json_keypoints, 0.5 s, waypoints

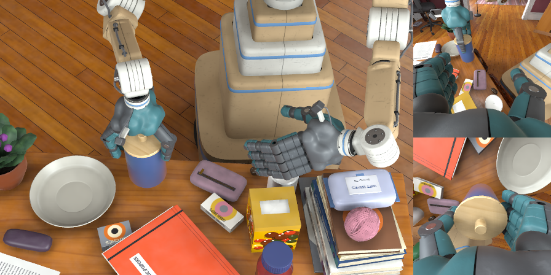R 480 -427 179, 0 1 -100, -44 -90 -1, 94, tips 0 -65 180, 43 55 183, 14 54 183, -14 55 183, -43 54 183. L 553 -103 293, -49 -75 -44, -83 55 -1, 140, tips 0 84 181, 43 -82 184, 14 -82 184, -14 -82 184, -43 -82 184. Camera 1520 -363 1581, -60 6 -80, 7 100 2
{"right": {"points": [479.8, -428.4, 298.6, 504.9, -376.0, 179.1, 454.8, -478.5, 178.1], "thumb": [0.0, -65.4, 180.1], "index": [42.7, 54.5, 183.4], "middle": [14.2, 54.5, 183.4], "ring": [-14.2, 54.6, 183.4], "little": [-42.7, 54.4, 183.4]}, "left": {"points": [612.1, -13.0, 345.8, 486.1, -59.0, 292.7, 619.7, -147.3, 293.6], "thumb": [0.0, 84.3, 180.5], "index": [42.7, -81.6, 183.9], "middle": [14.2, -81.6, 183.9], "ring": [-14.2, -81.6, 183.9], "little": [-42.7, -81.6, 183.9]}}

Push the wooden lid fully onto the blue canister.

{"right": {"points": [478.7, -426.8, 265.0, 501.4, -381.7, 145.4, 457.7, -470.7, 144.6], "thumb": [0.0, -45.9, 179.3], "index": [42.7, 44.7, 182.6], "middle": [14.2, 43.7, 182.6], "ring": [-14.2, 43.7, 182.6], "little": [-42.7, 44.6, 182.6]}, "left": {"points": [612.0, -12.9, 345.8, 485.7, -58.8, 292.9, 619.7, -147.3, 293.7], "thumb": [0.0, 84.8, 180.3], "index": [42.7, -81.5, 184.0], "middle": [14.2, -81.6, 184.0], "ring": [-14.2, -81.5, 184.0], "little": [-42.7, -81.5, 184.0]}}
